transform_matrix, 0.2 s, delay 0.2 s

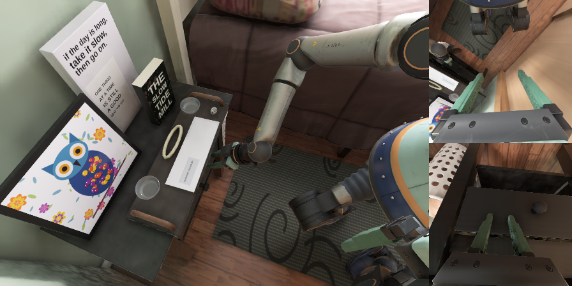R 398 -437 84, 48 -48 -73, 71 71 0, 36. L 347 -10 497, 0 0 -100, 0 100 0, 80. Camera 504 -91 817, -17 -48 -86, -91 42 -5
right matrix: -0.515 0.707 0.485 0.398 0.518 0.708 -0.481 -0.437 -0.683 0.003 -0.730 0.084; gripper: 0.036
left matrix: -1.000 -0.001 0.001 0.347 -0.001 1.000 -0.001 -0.010 -0.001 -0.001 -1.000 0.497; gripper: 0.080

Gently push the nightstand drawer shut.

right matrix: -0.510 0.707 0.490 0.393 0.518 0.708 -0.481 -0.434 -0.686 0.008 -0.727 0.085; gripper: 0.052
left matrix: -1.000 -0.001 0.000 0.347 -0.001 1.000 0.000 -0.011 0.000 0.000 -1.000 0.497
